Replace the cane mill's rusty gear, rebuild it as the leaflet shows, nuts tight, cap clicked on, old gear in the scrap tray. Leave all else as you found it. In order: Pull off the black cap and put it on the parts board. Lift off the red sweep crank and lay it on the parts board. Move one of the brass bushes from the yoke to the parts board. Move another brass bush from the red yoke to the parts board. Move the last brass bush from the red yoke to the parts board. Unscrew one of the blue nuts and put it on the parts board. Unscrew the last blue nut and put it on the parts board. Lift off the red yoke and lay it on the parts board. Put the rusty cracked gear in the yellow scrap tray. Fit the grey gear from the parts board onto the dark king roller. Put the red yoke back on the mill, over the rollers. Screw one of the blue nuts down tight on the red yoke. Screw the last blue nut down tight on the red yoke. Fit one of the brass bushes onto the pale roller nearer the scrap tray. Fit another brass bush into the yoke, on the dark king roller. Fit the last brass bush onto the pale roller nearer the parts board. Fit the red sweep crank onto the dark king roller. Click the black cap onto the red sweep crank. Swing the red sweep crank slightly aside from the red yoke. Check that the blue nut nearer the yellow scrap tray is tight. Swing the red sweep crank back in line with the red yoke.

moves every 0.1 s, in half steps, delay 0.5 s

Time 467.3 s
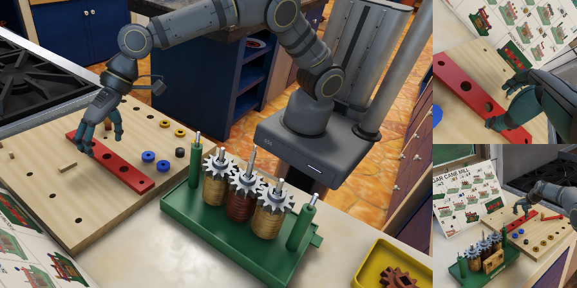C537 R453601372499600500438499422056t512505605i518574605m504574605e536537424

R500500500t500502500i500497500m500498500
R502504500t500503500m500499500
R502508500t501509500i500493500m500497500
R502510500t500501500i500498500m500499500
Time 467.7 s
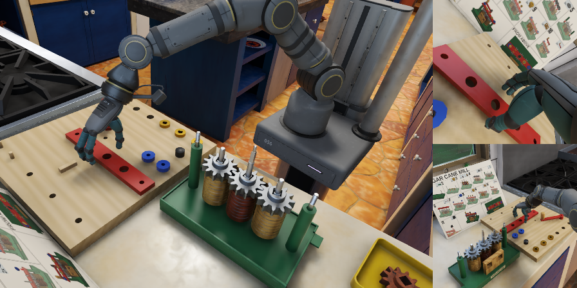C537 R453606372499600500438499422056t512505605i518574605m504574605e535537424

R502512498m500498500
R500512498t500497500i500502500
R500512498t500499500
R500508500
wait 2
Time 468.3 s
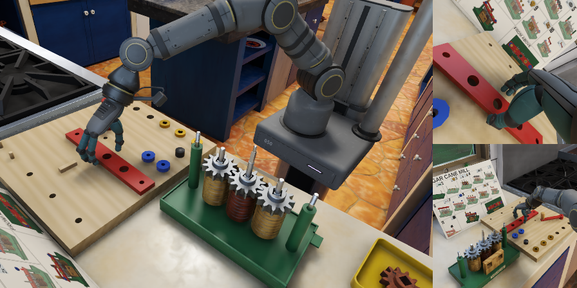C537 R453607372499600500438499422047t513511605i518569605m504572605e535537424

hold
hold
Rt500502500i500497500m500498500
Rt500505500i500494500m500495500
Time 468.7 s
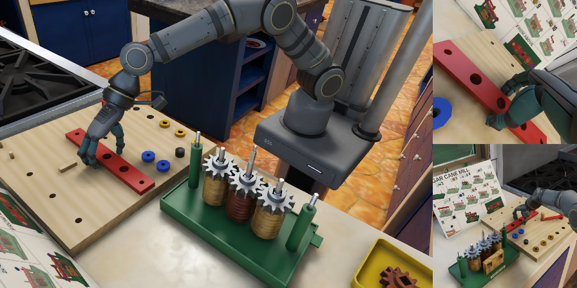C537 R453609372499600500438499422050t513508605i518570605m504571605e535538423

hold
Ri500495500m500495500
Rt500504500i500495500m500495500
Rt500504500m500495500
Rt500505500i500501500m500495500
Rt500505500m500495500
Rt500505500m500501500
